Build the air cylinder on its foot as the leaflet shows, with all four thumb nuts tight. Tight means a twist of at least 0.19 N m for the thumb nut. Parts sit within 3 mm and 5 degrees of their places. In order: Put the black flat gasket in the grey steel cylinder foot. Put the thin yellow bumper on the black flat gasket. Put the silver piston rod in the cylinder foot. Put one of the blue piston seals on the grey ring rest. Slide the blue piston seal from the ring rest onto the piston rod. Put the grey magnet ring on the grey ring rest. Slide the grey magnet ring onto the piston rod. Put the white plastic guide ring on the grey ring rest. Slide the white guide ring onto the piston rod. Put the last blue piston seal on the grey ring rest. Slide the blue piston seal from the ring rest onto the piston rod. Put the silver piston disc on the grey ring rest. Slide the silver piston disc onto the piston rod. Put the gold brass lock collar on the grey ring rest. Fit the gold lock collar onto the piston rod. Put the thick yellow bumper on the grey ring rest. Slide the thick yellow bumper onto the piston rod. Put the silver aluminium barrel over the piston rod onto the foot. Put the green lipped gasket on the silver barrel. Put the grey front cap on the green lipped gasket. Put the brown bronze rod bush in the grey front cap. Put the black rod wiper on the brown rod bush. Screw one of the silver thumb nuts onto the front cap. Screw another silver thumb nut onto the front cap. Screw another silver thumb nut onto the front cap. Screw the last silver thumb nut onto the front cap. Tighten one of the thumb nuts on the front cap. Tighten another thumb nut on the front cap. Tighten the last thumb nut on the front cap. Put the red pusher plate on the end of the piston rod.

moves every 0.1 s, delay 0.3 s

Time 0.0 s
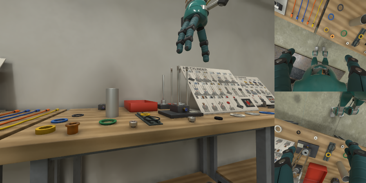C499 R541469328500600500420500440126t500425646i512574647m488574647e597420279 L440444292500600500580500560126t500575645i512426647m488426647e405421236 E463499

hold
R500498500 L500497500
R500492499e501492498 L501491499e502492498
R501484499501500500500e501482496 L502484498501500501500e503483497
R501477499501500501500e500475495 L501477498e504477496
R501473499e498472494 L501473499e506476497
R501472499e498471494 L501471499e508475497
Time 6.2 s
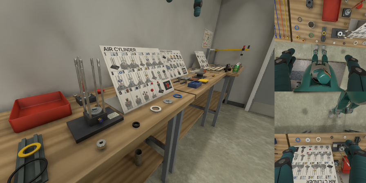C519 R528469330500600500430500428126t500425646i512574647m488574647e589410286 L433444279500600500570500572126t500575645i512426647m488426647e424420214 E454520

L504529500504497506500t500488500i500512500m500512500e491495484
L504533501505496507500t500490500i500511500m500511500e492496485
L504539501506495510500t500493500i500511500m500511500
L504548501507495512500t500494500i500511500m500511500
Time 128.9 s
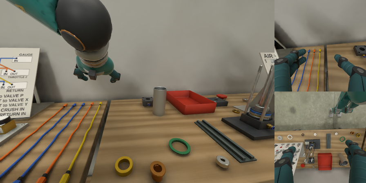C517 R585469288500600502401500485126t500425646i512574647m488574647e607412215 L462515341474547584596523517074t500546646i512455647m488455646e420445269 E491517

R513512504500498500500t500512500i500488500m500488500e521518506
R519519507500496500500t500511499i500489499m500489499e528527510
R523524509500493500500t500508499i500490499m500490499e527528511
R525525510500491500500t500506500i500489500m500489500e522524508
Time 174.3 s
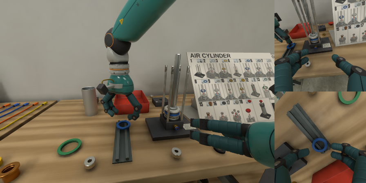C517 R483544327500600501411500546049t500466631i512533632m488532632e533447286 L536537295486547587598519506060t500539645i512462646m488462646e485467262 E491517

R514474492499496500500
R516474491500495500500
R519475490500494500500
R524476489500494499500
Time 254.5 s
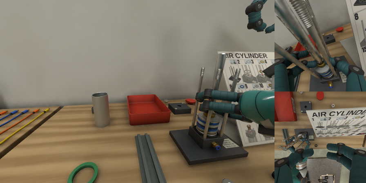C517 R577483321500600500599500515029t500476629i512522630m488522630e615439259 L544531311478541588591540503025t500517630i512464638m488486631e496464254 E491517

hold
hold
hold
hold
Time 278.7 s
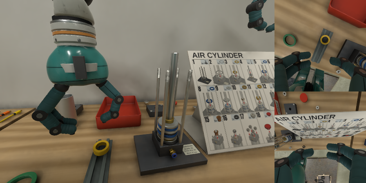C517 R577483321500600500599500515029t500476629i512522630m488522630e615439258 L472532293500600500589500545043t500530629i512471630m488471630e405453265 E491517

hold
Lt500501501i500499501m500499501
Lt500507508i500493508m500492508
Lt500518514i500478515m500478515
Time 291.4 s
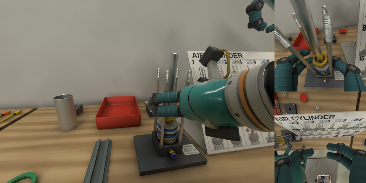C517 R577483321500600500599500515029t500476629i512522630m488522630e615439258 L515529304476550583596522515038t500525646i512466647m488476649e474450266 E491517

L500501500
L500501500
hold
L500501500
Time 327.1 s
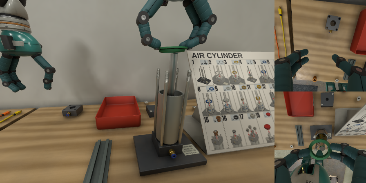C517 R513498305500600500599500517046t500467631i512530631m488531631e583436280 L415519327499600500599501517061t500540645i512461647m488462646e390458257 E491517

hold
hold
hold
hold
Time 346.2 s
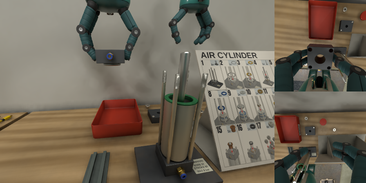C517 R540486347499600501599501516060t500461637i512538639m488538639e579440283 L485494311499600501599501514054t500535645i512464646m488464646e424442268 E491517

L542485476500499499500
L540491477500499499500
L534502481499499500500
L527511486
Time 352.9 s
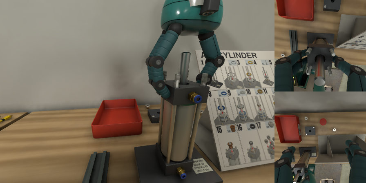C517 R540485347499600501599501516126t500425645i512574646m488574647e579440283 L516512293500600499599501517054t500535645i512464646m488464646e445448272 E491517

Rt500513500i500488500m500488500 Lt500501500i500499500m500499500
Rt500511500i500489500m500489500 Lt500502500i500498500m500498500
Rt500507500i500489500m500489500 Lt500502500i500497500m500497500
Rt500505500i500489500m500489500 Lt500503500i500496500m500496500
Rt500505500i500489500m500489500 Lt500505500i500496500m500495500
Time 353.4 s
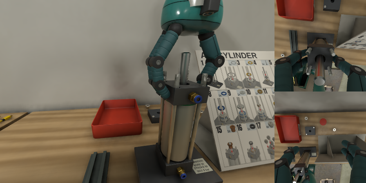C517 R540485347499600501599501516106t500438646i512561647m488561647e579440283 L516512293500600499599500517058t500538645i512463646m488463646e445449272 E491517

Rt500506500i500489500m500489500 Lm500497500
Rt500507500i500488500m500489500
Rt500508500i500488500m500489500
Rt500509500i500488500m500488500
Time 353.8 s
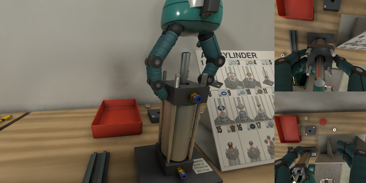C517 R540485347499600501599501516086t500445646i512548647m488548647e579440283 L516512293500600499599501517066t500542645i512459646m488458646e445449272 E491517

Rt500509500i500488500m500488500
Rt500509500i500495500m500494500
Rt500509500i500495500m500494500
Rt500512500
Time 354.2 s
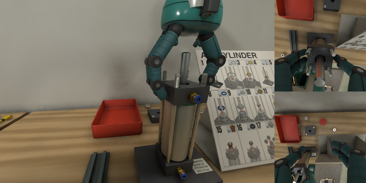C517 R540485347499600501599501516061t500455646i512533647m488534647e579440283 L516512293500600499599501517067t500543645i512458646m488458646e445449272 E491517

Rt500501499m500497499
Rt500509498i500491498m500491498
Rt500505500i500499500m500499500
Rt500509499i500495499m500495499
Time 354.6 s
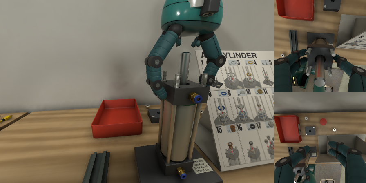C517 R540485347499600501599501516046t500466646i512529647m488529647e579440283 L516512293500600499599501517067t500543645i512458646m488458646e445449272 E491517

Rt500501501i500503501m500503501
hold
hold
L500500501
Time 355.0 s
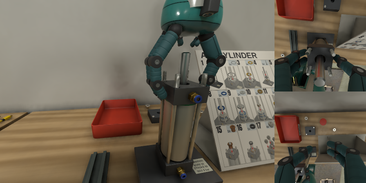C517 R540485347499600501599501516035t500473645i512525646m488525646e579440283 L516512293500600499599501517067t500543645i512458646m488458646e445449272 E491517

L501496501
L501492501
L500488500
L499487500
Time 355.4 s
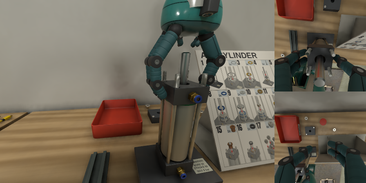C517 R540485347499600501599501516039t500471646i512527647m488527647e579440283 L516511294500600499599501517067t500543645i512458646m488458646e445448272 E491517

L500484500
L500482500
L501479500
L501477500
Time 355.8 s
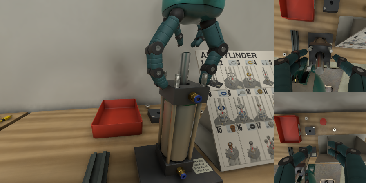C517 R540485347499600501599501516039t500471646i512527647m488527647e579440283 L516506294500600499599501517067t500543645i512458646m488458646e445446271 E491517

L500475500
L498474499
L490478501
L480486502
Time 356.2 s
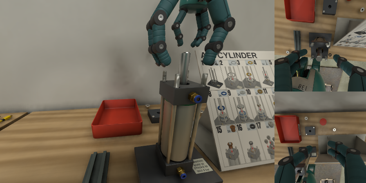C517 R540485347499600501599501516039t500471646i512527647m488527647e579440283 L516496293500600499599501517067t500543645i512458646m488458646e446441270 E491517

L471493503
L465496504
R500500500 L462499505
L460501506
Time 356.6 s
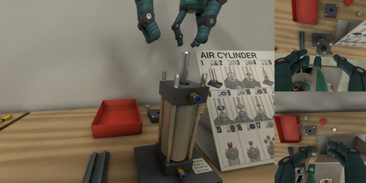C517 R540485347499600501599501516039t500471646i512527647m488527647e579440283 L508489294500600499599500517068t500543645i512458646m488458646e439438268 E491517

R493498495 L458503507
R484501491 L456504507
R476504487 L454506507501500500500
R471506484 L454507509
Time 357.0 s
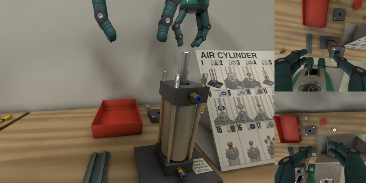C517 R539485346499600501599501516039t500471646i512527647m488527647e579440283 L491489297500600499599500517068t500543645i512458646m488458646e423439267 E491517

R467506481 L452509510e465505487
R465506478 L450512510
R462508475 L449514510
R459511473 L449515512
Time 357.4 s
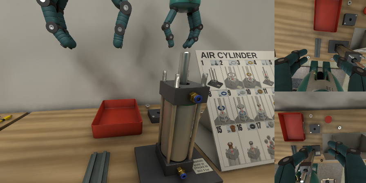C517 R527487339499600501599501517039t500471646i512527647m488527647e577439284 L471492301500600500599500517068t500543645i512458646m488458646e407442262 E491517

R459514471 L450516512
R460514469e482497502 L452516512
R459513469 L455515511
R457512469500500500500 L457514510
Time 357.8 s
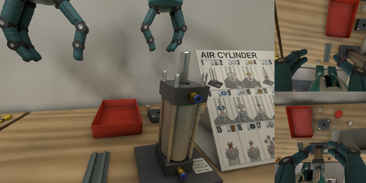C517 R509492327499600501599500516039t500471646i512527647m488527647e572439285 L449499305500600500599500517068t500543645i512458646m488458646e393447256 E491517

R456515470 L461515509
R456515470 L466513508501500500500
R457518470 L472511507
R459520469 L476510507
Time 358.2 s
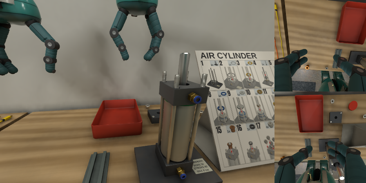C517 R491498314500600501599500516039t500471646i512527647m488527647e560439286 L430505310500600500599500517068t500543645i512458646m488458646e385452250 E491517

R460521468 L479510506
R461520468e465504496 L482510505
R463520470e465504495 L489507503
R465520472 L496503501
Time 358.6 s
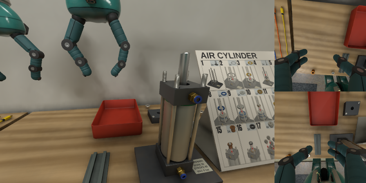C517 R472507300500600501599500516039t500471646i512527647m488527647e546441286 L419510313500600501599500517068t500543645i512458646m488458646e382455248 E491517

R466521470
R465520467 L500498500
R464521466
R464523467499500500500
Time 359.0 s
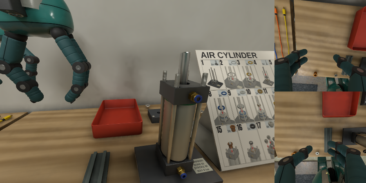C517 R457515287500600501599500516039t500471646i512527647m488527647e530444284 L416512314500600501599500517068t500543645i512458646m488458646e381455247 E491517

R464523468
R465523469
R467522471
R469523472
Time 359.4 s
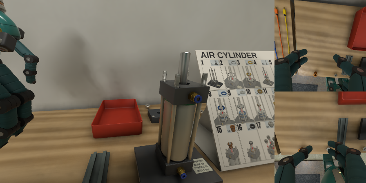C517 R441525273500600500599500516039t500471646i512527647m488527647e514450277 L416511314500600501599500517068t500543645i512458646m488458646e381455247 E491517

R473522474
R477521476
R481520480
R485519482
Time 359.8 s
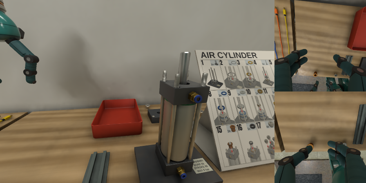C517 R427535260500600500599500516039t500471646i512527647m488527647e499458268 L416511314500600501599500517068t500543645i512458646m488458646e381455247 E491517

R490518487
R494518493
R497512498
hold
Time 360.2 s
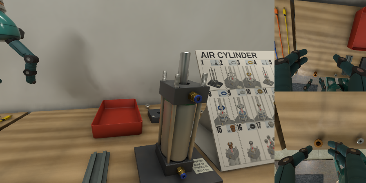C517 R421543253500600500599500516039t500471646i512527647m488527647e492465261 L416511314500600501599500517068t500543645i512458646m488458646e381455247 E491517

hold
R501500500
hold
hold
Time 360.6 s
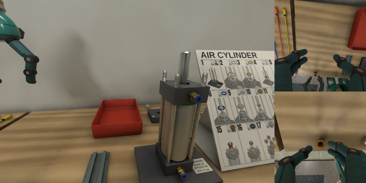C517 R420546252500600500599500516039t500471646i512527647m488527647e491467260 L416511314500600501599500517068t500543645i512458646m488458646e381455247 E491517

hold
L500501500
R500498498
L501502500
hold
L500500500
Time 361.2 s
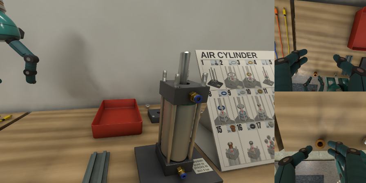C517 R420546252500600500599500516039t500471646i512527647m488527647e491466260 L416512314500600501599500517068t500543645i512458646m488458646e381455247 E491517

hold
hold
R500503501
R500507502
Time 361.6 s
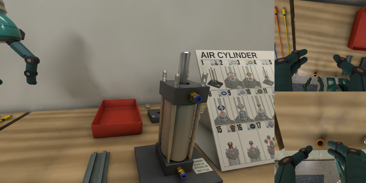C517 R420546252500600500599500516039t500471646i512527647m488527647e491466260 L416512314500600501599500517068t500543645i512458646m488458646e381455247 E491517

R499510501
R499510501
R499509501
R500508501
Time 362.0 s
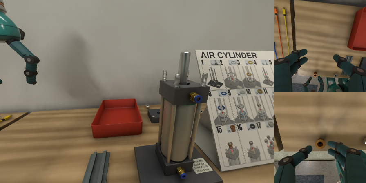C517 R420548252500600500599500516039t500471646i512527647m488527647e491468259 L416512314500600501599500517068t500543645i512458646m488458646e381455247 E491517

R500507500
R500506500
hold
R500501501
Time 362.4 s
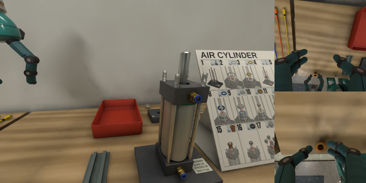C517 R420552253500600500599500516039t500471646i512527647m488527647e491471259 L416512314500600501599500517068t500543645i512458646m488458646e381455247 E491517

hold
R500500500
hold
hold
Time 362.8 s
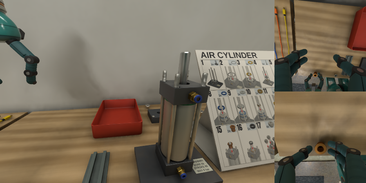C517 R420553253500600500599500516039t500471646i512527647m488527647e491471259 L416512314500600501599500517068t500543645i512458646m488458646e381455247 E491517

hold
R500500499
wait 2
Rt500502500i500498500m500498500
Rt500505500i500494500m500494500
Rt500505500
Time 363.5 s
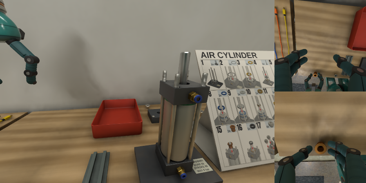C517 R420553252500600500599500516039t500471646i512527647m488527647e491471259 L416512314500600501599500517068t500543645i512458646m488458646e381455247 E491517

Rt500505500i500494500m500494500
R499500499t500505500i500494500m500494500
Rt500505500i500494500m500494500
R500500500t500501500i500499500m500499500
Rt500504498i500497498m500497498
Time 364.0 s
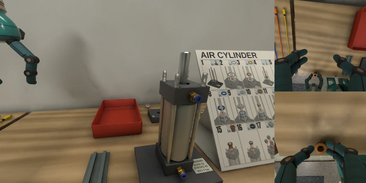C517 R420553252500600500599500516027t500477646i512521647m488521647e491471259 L416512314500600501599500517068t500543645i512458646m488458646e381455247 E491517

Rt500508497i500495498m500494498
Rt500510496i500493497m500493497
R500499500t500509497i500494498
R500496500m500493498
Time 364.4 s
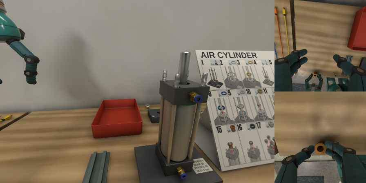C517 R420553252500600500599500516025t500478646i512519647m488520647e491471259 L416512314500600501599500517068t500543645i512458646m488458646e381455247 E491517

R500492500i500494498
R500489500
R502487500
R506486502
